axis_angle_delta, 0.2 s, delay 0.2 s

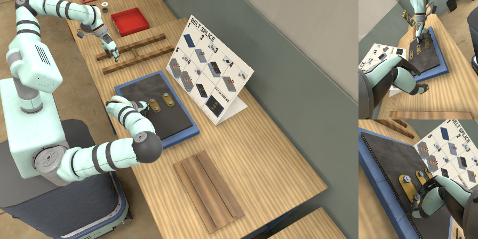R 443 -37 897, 3 1 -100, 94 35 3, 15, tips 14 20 91, 14 59 91, 5 36 62. L 426 247 1000, 0 -1 -100, -43 90 -1, 17, tips 13 -19 104, 13 -60 105, 5 -37 62. Base. Camera 287 -716 1887, 25 50 -83, 90 -44 0

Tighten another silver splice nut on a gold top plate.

right position: 0.0 0.0 0.0; rotation: 0.24 0.46 -0.85 0.1; gripper: 0.8; thumb: 0.1 0.5 0.0; index: 0.0 -0.4 0.1; middle: 0.0 0.0 -0.1
left position: 0.0 0.0 0.0; rotation: 0.98 -0.20 -0.07 0.1; gripper: 1.7; thumb: 0.0 0.0 0.0; index: 0.0 0.0 0.0; middle: 0.0 0.0 -0.1
